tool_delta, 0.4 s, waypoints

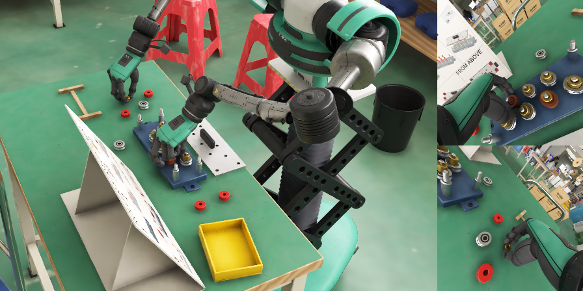R -231 1037 1525, 0 100 0, -67 0 -74, 10, tips 15 31 124, 24 56 125, 6 56 125, -10 43 56, -22 42 51. L -80 1015 1219, 0 100 0, 88 0 47, 36, tips 15 -21 124, 23 -72 125, 6 -73 126, -10 -40 66, -21 -39 59. Base. Camera 1053, 3 62 78, 100 -5 0

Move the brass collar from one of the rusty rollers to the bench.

R500500500500500499507t500496500i500504500m500504500r500500500l500500500 L500501500500500500487t501495500i500508500m500508500r500500500l500500500 B500500500
